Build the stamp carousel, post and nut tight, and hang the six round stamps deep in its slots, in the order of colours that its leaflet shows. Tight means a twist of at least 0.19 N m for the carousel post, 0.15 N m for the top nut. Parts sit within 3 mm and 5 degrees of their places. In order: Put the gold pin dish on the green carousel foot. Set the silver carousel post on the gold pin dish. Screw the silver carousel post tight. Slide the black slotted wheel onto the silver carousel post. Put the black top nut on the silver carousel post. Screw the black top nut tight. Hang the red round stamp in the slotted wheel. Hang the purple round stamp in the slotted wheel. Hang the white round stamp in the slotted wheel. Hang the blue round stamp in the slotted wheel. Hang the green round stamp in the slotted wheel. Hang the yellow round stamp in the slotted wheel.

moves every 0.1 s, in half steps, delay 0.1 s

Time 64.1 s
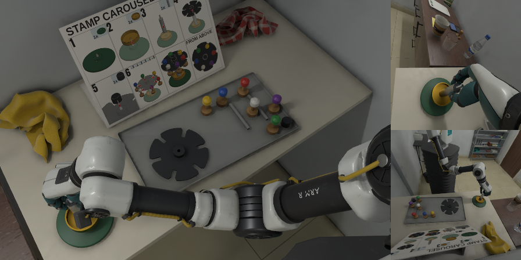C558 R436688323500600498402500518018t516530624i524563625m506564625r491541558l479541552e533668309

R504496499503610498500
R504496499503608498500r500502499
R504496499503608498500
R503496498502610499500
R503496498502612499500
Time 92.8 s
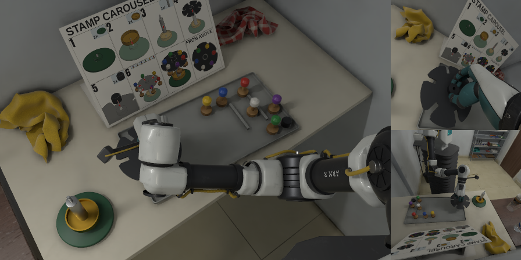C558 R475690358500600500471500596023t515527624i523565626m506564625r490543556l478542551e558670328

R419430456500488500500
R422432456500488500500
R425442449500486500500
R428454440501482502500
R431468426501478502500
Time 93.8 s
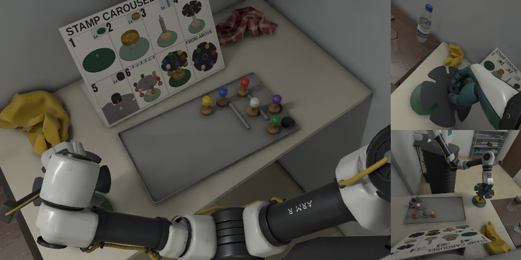C558 R437670326500600500443500582023t515527624i523565626m506564625r490543556l478542551e521661295

R492514488500496500500
R498506494
hold
hold
hold
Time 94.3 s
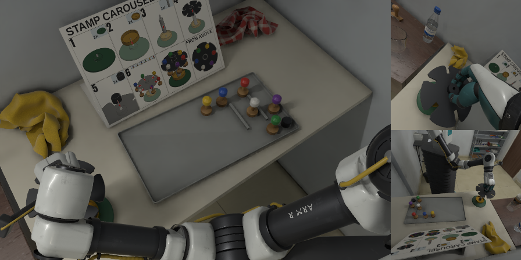C558 R435673323500600500440500580023t515527624i523565626m506564625r490543556l478542551e520661292

hold
Rt501519494i499488496
R504496499
hold
hold
R503494498
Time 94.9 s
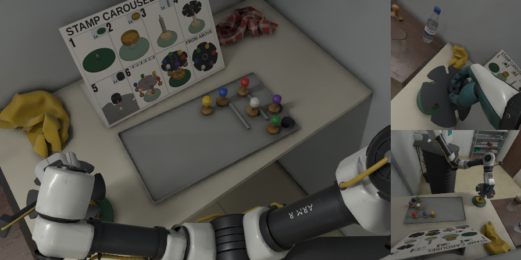C558 R435673323500600500440500580022t514527624i524565625m506564625r490543556l478542551e521661292

hold
hold
R502502496
R502508496
R502512496
R503510498
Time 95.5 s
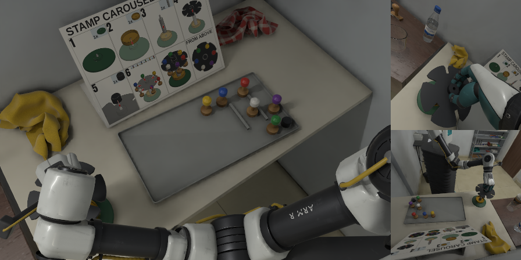C558 R436674323500600500440500580022t514527624i524565625m506564625r490543556l478542551e521661291

R503510498
R504508499
R503504498
R503500498
hold
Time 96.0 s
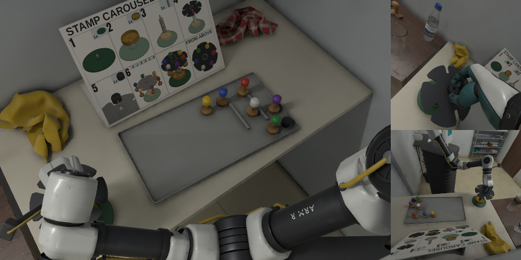C558 R436677323500600500440500580022t514527624i524565625m506564625r490543556l478542551e523662291

Rt503519495m500493498
hold
hold
R501508497
R501518494
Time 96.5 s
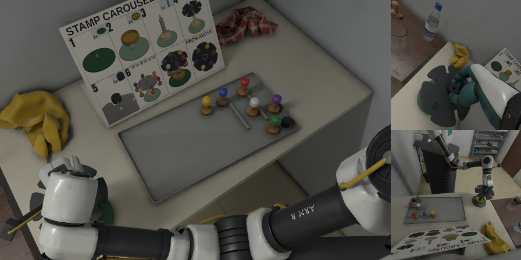C558 R436677323500600500440500580023t514527624i524565625m506564625r490543556l478542551e523662291

R502520496
R503512498
R503506498
hold
hold
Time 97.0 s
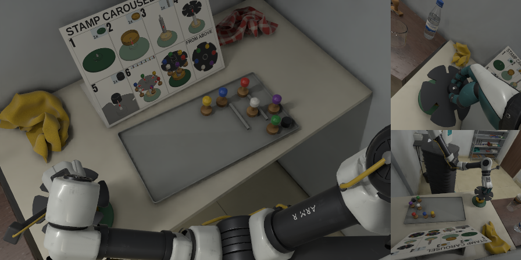C558 R436682323500600500440500580022t514527624i524565625m506564625r490543556l478542551e524663291

Rt502509498i499494499m500496499
Rt500499500i500499500m500499500
R502496499t500498500i500502500m500502500
Rt500496500i500504500m500504500
Rt500490500i500510500m500511500r500499502l500499501
Rt500489500i499512500m500513500r500496504l501497503
Rt500493500i499508500m500509500r500499505l501498505
Rt501498500r500499503
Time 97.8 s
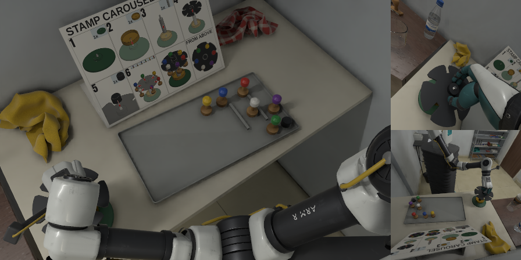C558 R436682323500600500440500580043t514517624i524576626m506575626r490541558l478540552e524663292

Rr500501504l500500502
Rr500501503l500501503
Rr500501503
Rr500500502l500500502
R502488499l500500501
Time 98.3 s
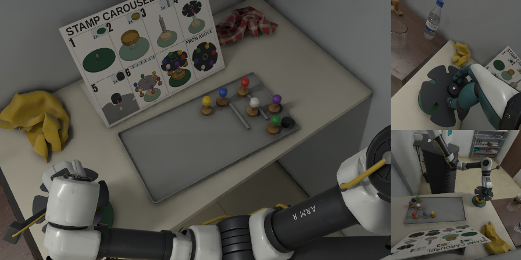C558 R436682323500600500440500580048t515515624i524579626m506579626r490542564l478540558e524663292

R502472499r500499501
R501456497r500499501l501500501
R501444497
R501444497
R501454497
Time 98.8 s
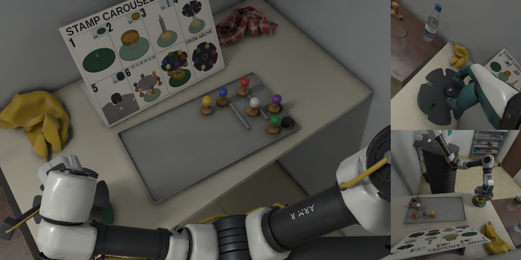C558 R436676323500600500440500580048t515515624i524579626m506579626r490541565l479540559e521661291

R502470496
hold
R503494498
hold
hold
B499499497
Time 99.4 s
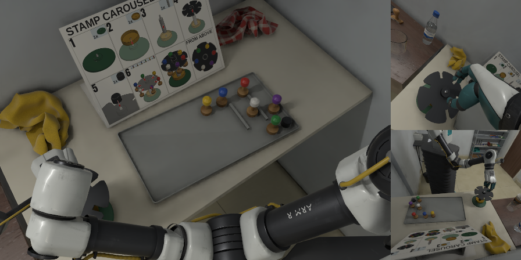C558 R436668323500600500440500580048t515515624i524579626m506579626r490540566l479540559e519659291

B498497488
B495493475
B492489462
B489486451
B488484442
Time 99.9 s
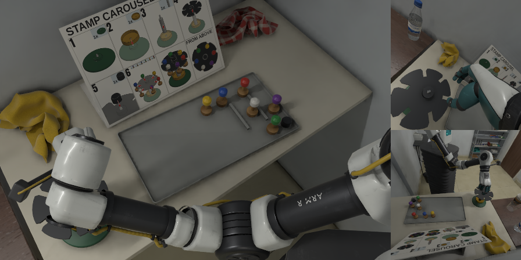C558 R443669335500600500446500584048t515515624i524579626m506579626r490540566l479540559e524659298

B486482435
B484481429
B484480426
B484480424
B484481427
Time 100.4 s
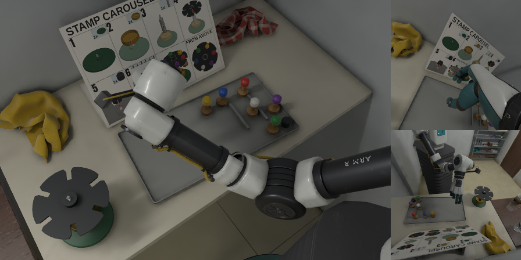C558 R481668378500600500472500596048t515515624i524579626m506579626r490540566l479540559e545659318

B485482433
B487483440
B489486448
B491489459
B494492472
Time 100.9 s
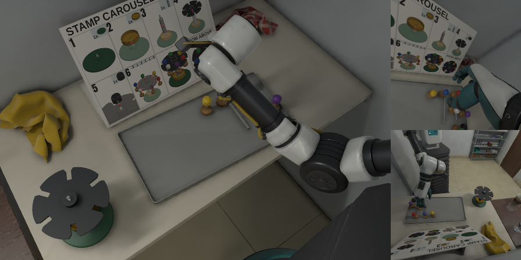C558 R520669405500600500495500600048t515515624i523579626m506579626r490540566l479540559e570659332

B497496485
hold
hold
hold
hold
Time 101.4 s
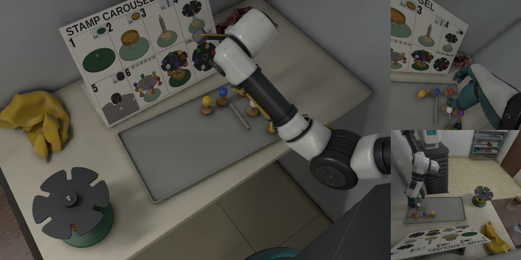C558 R526668408500600500499500600048t515515624i523579626m506579626r490540566l479540559e576659334

hold
hold
hold
hold
hold
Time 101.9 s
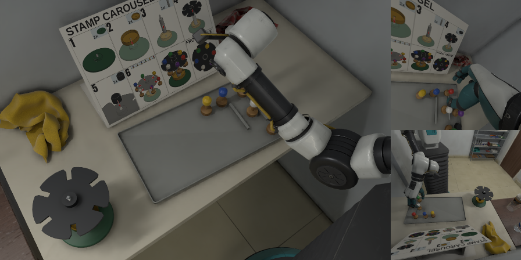C558 R527669408500600500499500600048t515515624i523579626m506579626r490540566l479540559e576659334

R513502494500492500500t500505500i500494500m500494500
R527510489500482500500
R542520484500474500500t500501500i500499500m500499500
R547524480500468500500t500507499i500497499m500497499
R550528481500464500500t500499500i500499500m500499500
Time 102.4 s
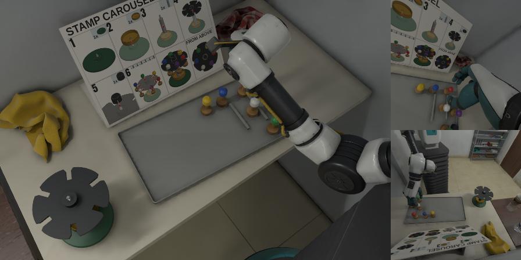C558 R532672406500600500486500599041t515519624i524575626m506575626r490540566l479540559e581663333

R550530481500462500500t500505499i500496499m500496499
R551532480500462500500t500499500i501500500m501500500
R552532477500462500500i500501500
R551532475500464500500m500501500
R550530478500464500500
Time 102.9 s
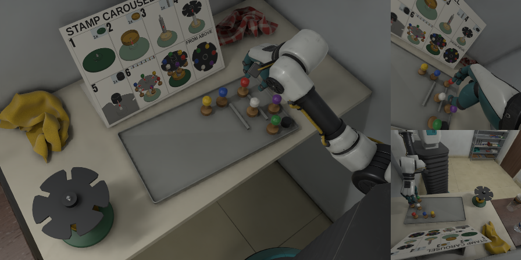C558 R545680402500600500454500589036t515521624i524573625m507573625r490540566l479540559e603672332

R551528480500462500500
R551526482500462500500
R553528481498462501500
R551528480498462501500
R551530480498462501500
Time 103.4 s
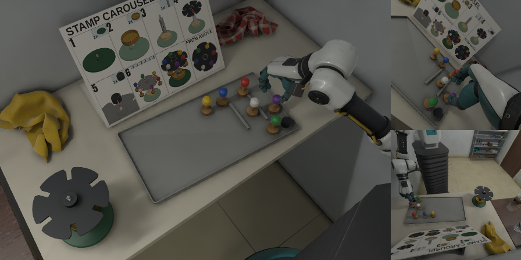C558 R558688397501600500428500570037t515521624i523573625m506573625r490540566l479540559e632671337

R549530479500464500500
R547534480500466500500
R539536483498468501500
R525538490498480501500
R511536498500490500500
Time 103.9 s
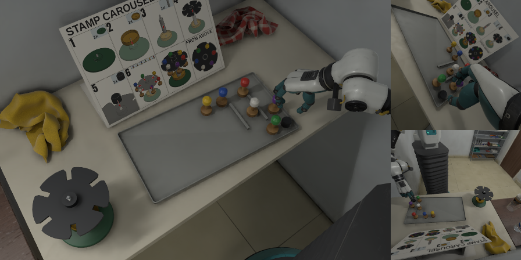C558 R570697393500600500411500545037t515521624i523573625m506573625r490540566l479540559e662656347

R499524498
R498512497500500500500
hold
hold
hold
